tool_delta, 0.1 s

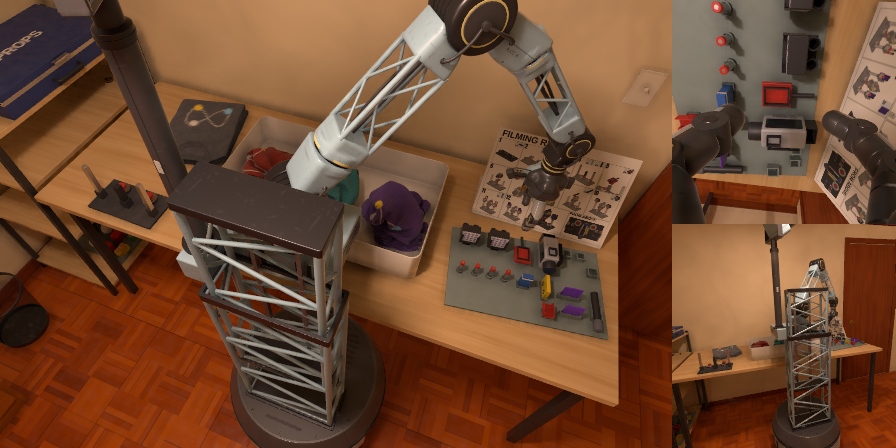R 544 960 783, -1 100 0, 25 0 97, 68, tips 0 -47 175, 30 125 157, 0 44 178, -30 125 157. Base. Camera 1181, 0 79 61, 100 0 0

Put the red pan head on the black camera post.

R472491555500499500501t500500500i500500500m500500500r500500500 B500500500
